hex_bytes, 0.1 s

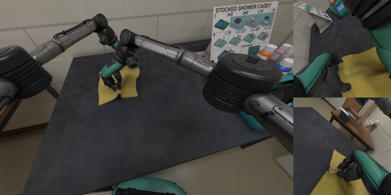R -156 347 355, -1 100 0, -97 -1 -25, 3, tips 15 32 126, 23 49 125, 4 51 127, -13 46 121, -27 49 109. L -125 340 517, -14 99 -3, -96 -14 -24, 76, tips 15 -2 124, 21 -91 125, 4 -94 125, -12 -94 122, -27 -92 108. Base. Head 6 37. Camera 389, -2 76 64, 100 2 0

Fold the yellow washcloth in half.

800800800800800800FFF8008008008008008008008008008008008008008008007E183580286C7EE7FD7178017D280180083A80180081F80380082880080283E7FA800800800800800
